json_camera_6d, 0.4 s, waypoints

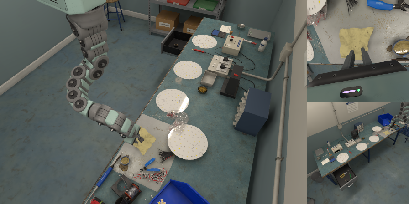R -99 230 1259, 16 41 90, -39 86 -33, 24. Base. Camera 1939, 0 -65 -76
{"arm": {"position": [-0.099, 0.230, 1.259], "rotation": [0.908, 0.296, -0.297, -0.388, 0.862, -0.325], "gripper": 0.024}, "base": [0.000, 0.000, 0.000]}

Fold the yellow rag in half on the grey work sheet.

{"arm": {"position": [-0.057, 0.161, 1.290], "rotation": [0.997, 0.051, -0.053, -0.073, 0.760, -0.645], "gripper": 0.024}, "base": [0.000, 0.000, 0.000]}
